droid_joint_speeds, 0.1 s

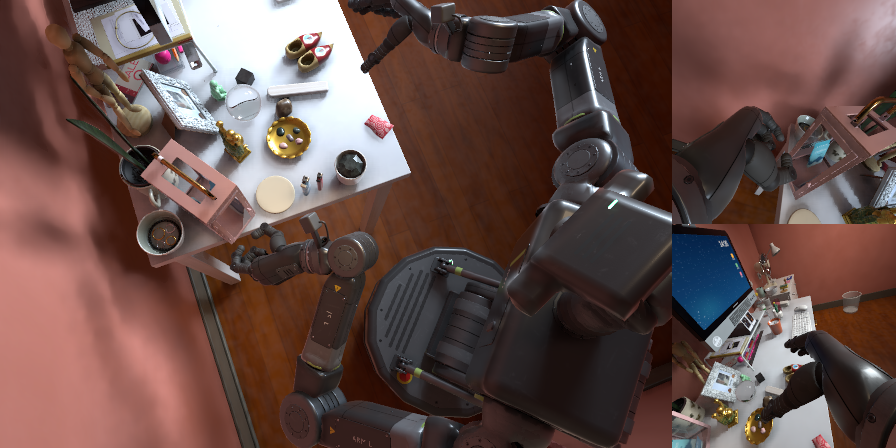R joints 44 67 -8 138 -139 90 -64, 492 -317 281, 69 42 -59, 55 -84 4, 96, tips 15 -12 123, 21 106 124, 4 106 125, -13 107 122, -28 104 102. L joints 57 17 -63 118 -16 -115 140, 548 71 134, 80 -26 -54, -31 -95 0, 11, tips 17 -28 106, 18 -64 107, 6 -43 73, -10 -40 66, -21 -39 59. Torso joints 180. Camera 331 148 1005, 9 -20 -98, -91 -42 0

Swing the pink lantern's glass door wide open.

[0.03, 0.00, -0.01, 0.00, 0.01, 0.02, 0.00, 0.00, 0.000, 0.000, 0.000, 0.000, 0.000, 0.000, 0.000, 0.000, 0.000, 0.000, 0.000, 0.000, 0.000, 0.000, 0.000, -0.27, -0.58, -0.02, -0.70, -0.59, 0.06, 0.14, 0.88, 0.000, 0.000, 0.000, 0.000, 0.000, 0.000, 0.000, 0.000, 0.000, 0.000, 0.000, 0.000, 0.000, 0.000, 0.000, -0.003]
